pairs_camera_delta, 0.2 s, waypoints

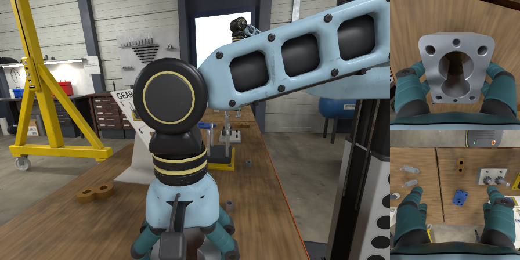R 235 -332 1042, 5 96 27, -20 28 -94, 112, tips 19 -66 131, 19 66 131, -19 66 131, -19 -66 131. L -9 176 251, 5 96 27, -100 4 5, 77, tips 19 48 131, 19 -45 132, -19 -45 131, -19 48 132. Base. Camera 294, -5 -96 -27

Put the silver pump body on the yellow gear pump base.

R: position x=+1 y=+0 z=+1 index index_x=+0 index_y=+0 index_z=+0 ring ring_x=+0 ring_y=+0 ring_z=+0 | L: position x=+0 y=-8 z=-2 rotation rx=-0.1 ry=+0.0 rz=+0.0 grip=-14 thumb thumb_x=-1 thumb_y=-26 thumb_z=-2 index index_x=+0 index_y=+40 index_z=-8 middle middle_x=+0 middle_y=+43 middle_z=-10 ring ring_x=+0 ring_y=-42 ring_z=-8 | base forward=+0 left=+0 turn_left=+0.0
